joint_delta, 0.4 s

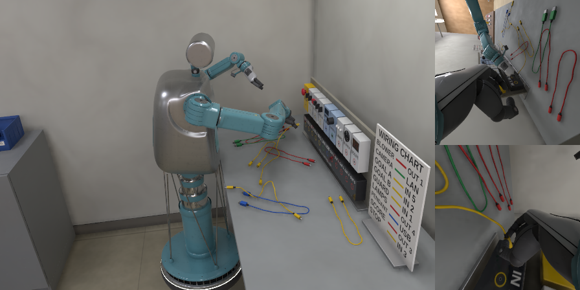R joints 80 5 -89 80 37 -41 -12, 572 132 71, 67 1 -74, -1 100 0, 2, tips 19 34 106, 19 57 107, 7 45 62. L joints -2 68 32 124 103 -68 -79, 438 347 227, 67 0 -74, 0 100 -1, 11, tips 17 -28 106, 18 -66 108, 6 -44 75. Torso joints 273. Base. Camera 90 -1732 921, 3 90 -44, 99 -8 -9

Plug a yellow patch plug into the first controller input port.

R500501501500499499500498t499505498i502493496m500499501 L500500500500500500500501t500501500i500500500m500500501 B500500500
